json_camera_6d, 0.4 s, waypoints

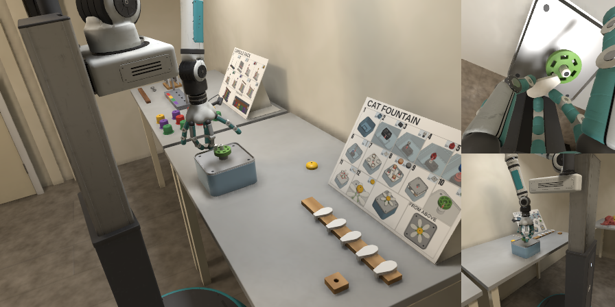R -84 -37 1284, 14 88 45, -9 47 -88, 30, tips 0 -19 150, 112 -36 130, 15 21 148, -13 19 148, -86 -28 147. Base. Camera 686, -14 -88 -45
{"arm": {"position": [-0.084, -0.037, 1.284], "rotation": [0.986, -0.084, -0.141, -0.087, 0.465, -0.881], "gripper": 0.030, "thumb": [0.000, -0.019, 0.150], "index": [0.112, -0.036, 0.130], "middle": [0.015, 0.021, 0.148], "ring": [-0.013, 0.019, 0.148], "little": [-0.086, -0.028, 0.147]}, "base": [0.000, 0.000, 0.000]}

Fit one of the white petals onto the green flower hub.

{"arm": {"position": [-0.084, -0.034, 1.286], "rotation": [0.986, -0.083, -0.141, -0.087, 0.465, -0.881], "gripper": 0.016, "thumb": [0.000, -0.015, 0.149], "index": [0.112, -0.036, 0.130], "middle": [0.015, 0.020, 0.147], "ring": [-0.011, 0.013, 0.146], "little": [-0.086, -0.028, 0.147]}, "base": [0.000, 0.001, 0.000]}
